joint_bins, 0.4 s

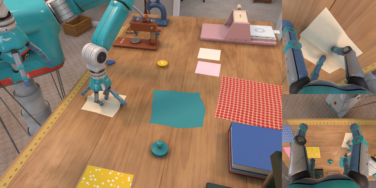R joints 118 22 -73 71 115 -98 -13, 416 44 269, 0 0 -100, 0 100 0, 126, tips 0 -73 123, 72 0 123, 0 72 123, -72 0 123. L joints 110 67 -124 124 -85 50 18, 374 270 12, 0 0 -100, 63 -78 0, 24, tips 0 17 123, 96 0 109, 0 -21 122, -96 0 109. Torso joints 412. Camera 1066 78 625, -68 36 -64, 50 87 -4

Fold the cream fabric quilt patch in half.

128 128 128 128 128 128 128 255 128 128 128 128 128 128 128 128 128 128 128 128 128 128 128 128 128 128 128 27 128 124 128 128 128 128 128 130 129 128 128 128 128
